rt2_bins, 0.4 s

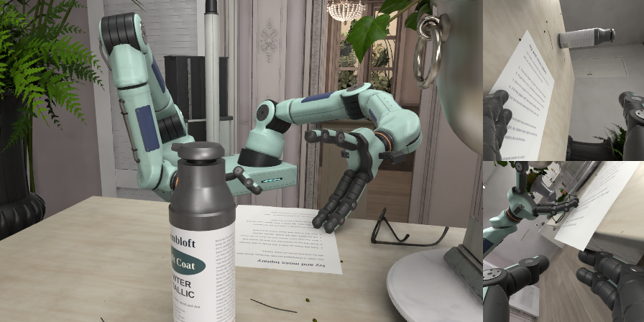R 553 -197 -2, 81 57 -14, 23 -52 -82, 40, tips 0 -32 176, 15 30 178, -15 30 178. L 781 -184 101, 13 -96 -25, 2 -25 97, 152, tips 0 92 176, 15 -90 178, -15 -90 178. Camera 1300 -670 294, -84 50 -22, 52 86 0

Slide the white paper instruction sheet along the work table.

0 128 128 128 128 128 128 188 128 128 128 128 128 128 128 128 128 110 146 128 128 128 128 0 128 128 128 128 128 128 128 128 128
